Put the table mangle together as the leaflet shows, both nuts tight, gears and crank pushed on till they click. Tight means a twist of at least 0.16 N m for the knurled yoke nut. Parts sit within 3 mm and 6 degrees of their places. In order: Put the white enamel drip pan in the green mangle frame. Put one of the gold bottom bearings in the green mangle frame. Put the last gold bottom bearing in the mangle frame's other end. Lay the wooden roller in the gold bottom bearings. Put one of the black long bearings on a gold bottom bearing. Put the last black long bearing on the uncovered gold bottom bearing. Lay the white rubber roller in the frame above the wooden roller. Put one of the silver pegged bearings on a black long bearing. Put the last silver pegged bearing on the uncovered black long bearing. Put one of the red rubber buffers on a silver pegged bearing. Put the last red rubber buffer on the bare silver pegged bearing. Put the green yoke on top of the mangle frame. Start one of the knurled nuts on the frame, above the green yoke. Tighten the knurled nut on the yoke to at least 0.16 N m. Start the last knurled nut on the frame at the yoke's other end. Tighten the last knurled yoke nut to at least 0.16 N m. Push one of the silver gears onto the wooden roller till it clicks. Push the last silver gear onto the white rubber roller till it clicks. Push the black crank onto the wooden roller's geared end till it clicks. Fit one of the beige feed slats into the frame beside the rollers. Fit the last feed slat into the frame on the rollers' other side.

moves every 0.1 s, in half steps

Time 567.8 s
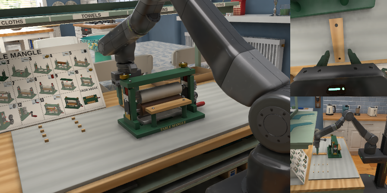C519 R482588504500600500412501453060e519483434

hold
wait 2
R501500497
R501504497500500500497
R501510497500500500507
R502516499500500500505
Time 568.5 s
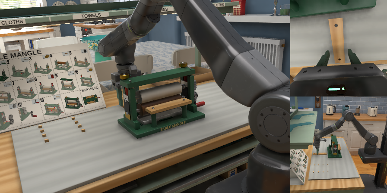C519 R482590504500600500412501453059e519483434

R501516497
R503514497
R503510497
R502506499
hold
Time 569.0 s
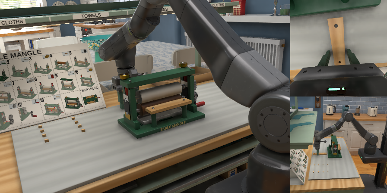C519 R482593504500600500412501453055e518484435

hold
R502498499501500502503
hold
hold
hold
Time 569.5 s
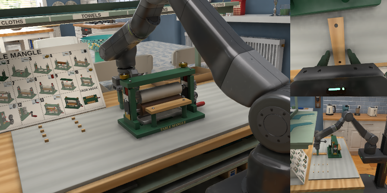C519 R482593504500600501412500453058e518484435

R499500498500500500496
hold
hold
R502498499500500500506
hold
hold
